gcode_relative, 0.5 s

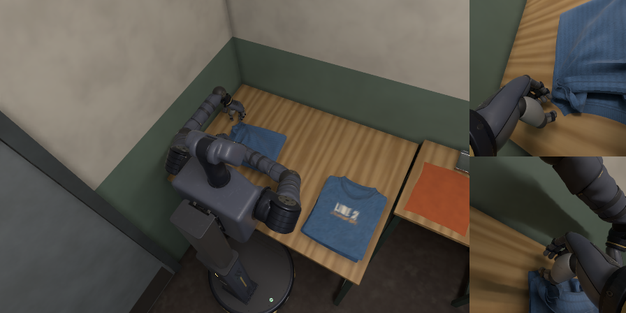R 379 359 855, 11 49 -87, 18 85 50, 26, tips 15 26 124, 21 67 126, 4 68 125, -13 68 121, -28 70 109. L 589 374 852, -16 18 -97, -65 72 24, 27, tips 15 -26 124, 21 -67 125, 4 -68 125, -12 -68 122, -28 -70 110. Base. Camera -276 -457 2243, 38 41 -83, 54 -82 -16

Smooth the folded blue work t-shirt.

T1 G91 G1 X-0.7 Y-1.4 Z46.4 A0.4 B0.0 C0.0 S26.3
T2 G91 G1 X-0.9 Y-0.8 Z45.8 A0.5 B0.3 C0.0 S26.9
